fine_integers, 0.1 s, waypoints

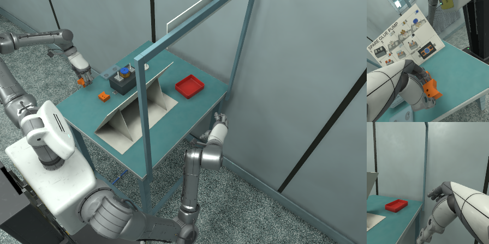R 644 -168 165, 34 63 -70, 89 2 45, 104, tips 9 -10 133, 25 112 135, 7 113 135, -11 113 131. L 439 512 83, 0 -1 -100, -12 99 -1, 39, tips 14 -22 134, 26 -77 135, 7 -78 135, -11 -47 60. Base. Camera -19 -591 1220, 45 39 -80, 70 -71 5
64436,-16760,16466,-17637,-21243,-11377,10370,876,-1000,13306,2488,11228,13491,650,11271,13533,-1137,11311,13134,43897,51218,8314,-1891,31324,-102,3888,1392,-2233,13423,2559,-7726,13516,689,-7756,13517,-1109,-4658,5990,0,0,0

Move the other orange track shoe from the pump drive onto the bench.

64417,-16791,16469,-17640,-21238,-11373,10370,877,-993,13308,2491,11221,13493,655,11266,13535,-1140,11305,13136,43897,51218,2914,-2036,31372,-37,2455,1391,-4028,13025,2455,-6904,13336,609,-6982,13252,-1105,-4547,6113,11,1,7
